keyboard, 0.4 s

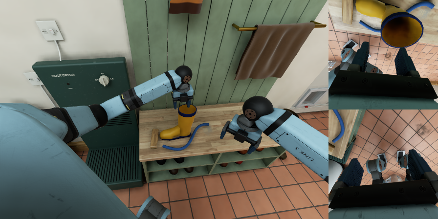R 277 480 310, 0 100 0, 79 0 -62, 94. L 87 507 545, 4 100 1, 99 -4 13, 56. Head 38 45. Camera 1277, 0 71 71, 100 0 0

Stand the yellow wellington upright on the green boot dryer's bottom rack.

L> f34 w14
